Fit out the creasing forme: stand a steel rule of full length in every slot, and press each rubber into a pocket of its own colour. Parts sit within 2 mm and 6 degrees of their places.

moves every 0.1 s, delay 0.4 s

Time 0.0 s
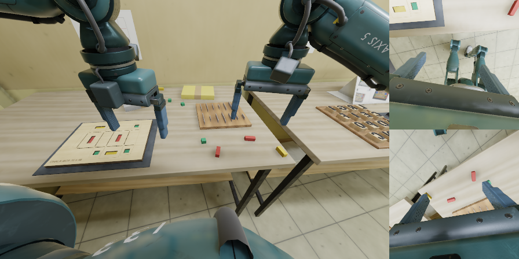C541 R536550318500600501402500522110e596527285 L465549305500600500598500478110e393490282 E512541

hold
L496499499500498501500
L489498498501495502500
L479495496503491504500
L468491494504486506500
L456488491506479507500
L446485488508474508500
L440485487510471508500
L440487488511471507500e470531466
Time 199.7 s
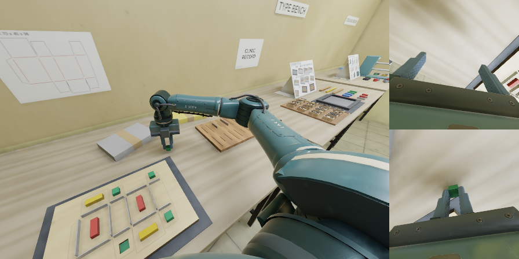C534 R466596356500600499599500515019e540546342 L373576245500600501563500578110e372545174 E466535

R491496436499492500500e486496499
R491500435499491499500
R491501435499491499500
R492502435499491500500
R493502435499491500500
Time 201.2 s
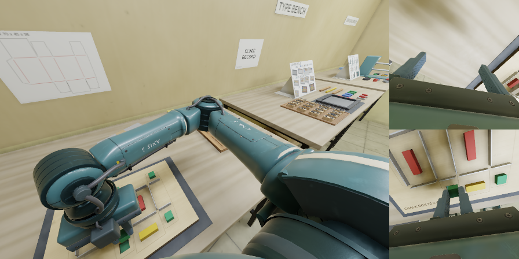C534 R455592276501600500586500552019e503543333 L373577245499600501563500578110e372545174 E466535

hold
hold
R500503500
R500506499
R500507499
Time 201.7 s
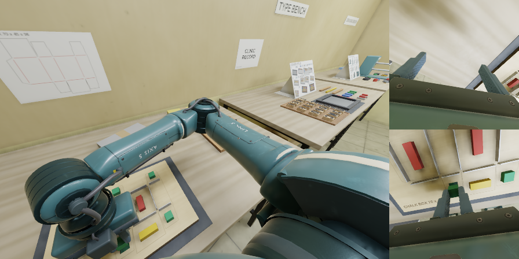C534 R454594274500600500585500553019e502544332 L373577245500600501563500578110e372545174 E466535

R500506500
R499505501
R499505500
R499505500
R500505500
R500505500
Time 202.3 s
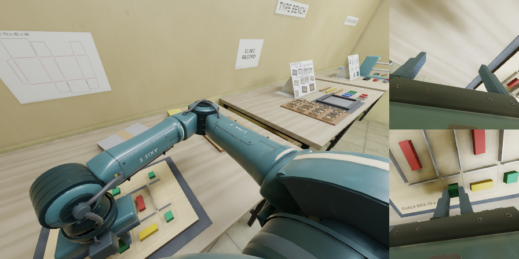C534 R454597274500600500585500553019e502546332 L373577245500600501563500578110e372545174 E466535

R500508500
R500509500499500499500
R500508500
R500504499
R500502500
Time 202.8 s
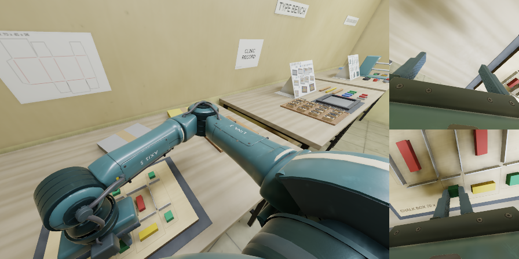C534 R454598274499600500585501553019e502547332 L373577245499600501563500578110e372545174 E466535

hold
hold
hold
R500500500
hold
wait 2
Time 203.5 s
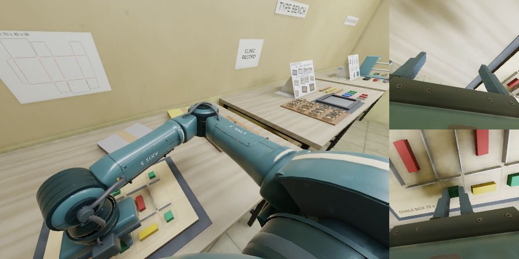C534 R454599274500600499585500553019e502547332 L373577245500600501563500578110e372545174 E466535

R500500500500500500515 L508497488500484500460
R500499500500500500510 L516494476500468500460
R500492500 L519490471500462500460
R500484500500500500540 L518490474500465499462
R504480504500500500540 L512493483500477499500
R511480509500500500534
R521480517
R530479523
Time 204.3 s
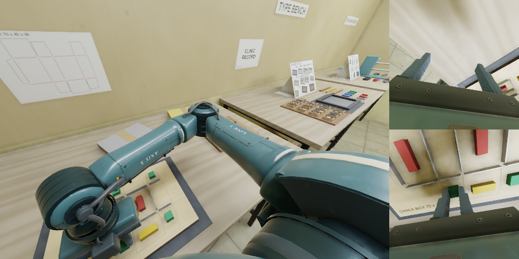C534 R454598274500600499585500553019e502547332 L378574237499600501531500595088e375542166 E466535

R539478529
R545477534
R548477536
R548478535
R542481531e565484499
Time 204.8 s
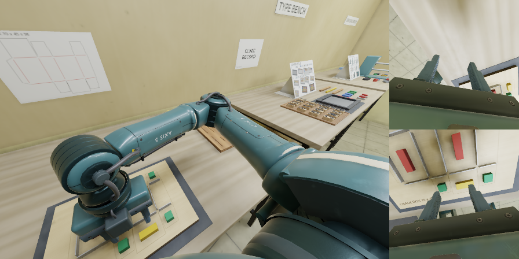C534 R462587280500600499585501553060e512541337 L381573233500600501511499599059e378541161 E466535

R535483527e556483494
R525487519
R515493512
R507497506
hold
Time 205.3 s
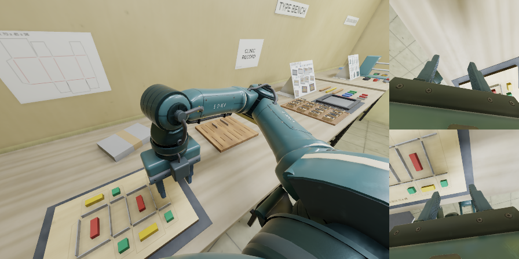C534 R486575298500600499585501553060e546536342 L381573233500600501512500599059e378541161 E466535

hold
hold
hold
hold
hold
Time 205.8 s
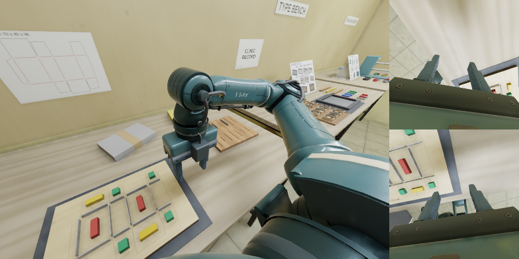C534 R494571304500600499585501553060e558534340 L381573233500600500512500599059e378541162 E466535

hold
hold
hold
hold
hold
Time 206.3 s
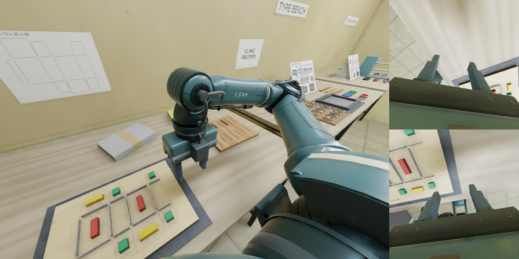C534 R494571304500600499585500553060e558534340 L381573233500600500512500599059e378541162 E466535

hold
hold
hold
hold
hold
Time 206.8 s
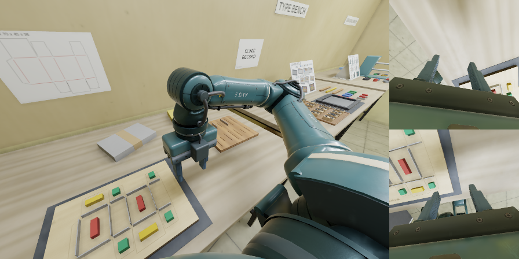C534 R494571304500600499585500553060e558534340 L381573233500600500512500599059e378541162 E466535

done
